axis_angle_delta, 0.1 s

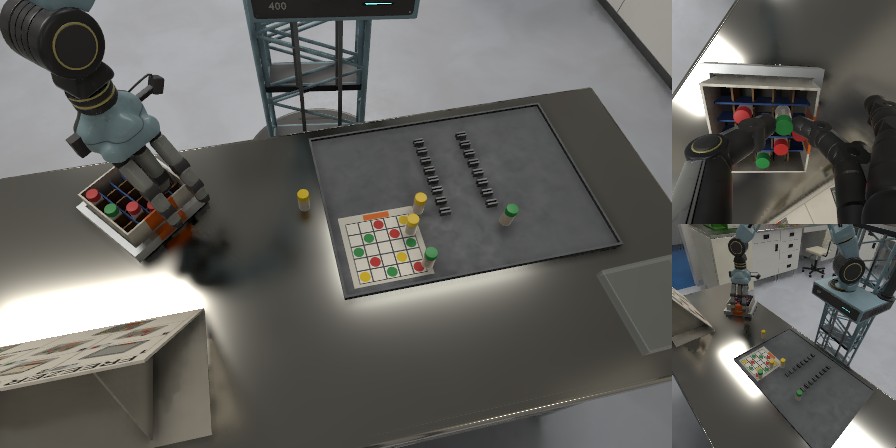R 553 -272 963, 2 5 -100, 63 77 5, 15, tips 0 -20 175, 30 95 176, 0 18 178, -30 95 176. Camera 1022 31 1583, -51 2 -86, 4 100 0

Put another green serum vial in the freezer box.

position: 0.0 0.1 -0.5; rotation: -1.00 -0.07 0.02 1.3; gripper: 0.0; thumb: 0.0 1.0 -0.4; index: 0.0 0.0 0.0; middle: 0.0 -1.5 -0.6; ring: 0.0 0.0 0.0
